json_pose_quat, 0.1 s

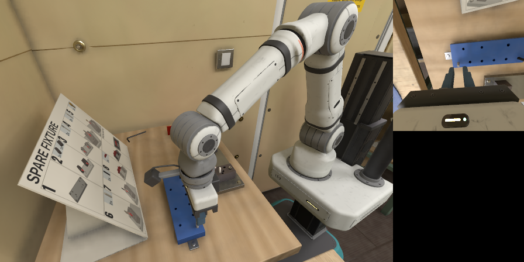R 600 69 69, -1 0 -100, -16 -99 0, 20. Camera 722 318 473, -38 -76 -53, -89 46 -2
{"arm": {"position": [0.600, 0.069, 0.069], "rotation": [0.001, 0.997, -0.080, -0.003], "gripper": 0.020}}

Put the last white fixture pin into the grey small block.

{"arm": {"position": [0.599, 0.069, 0.059]}}
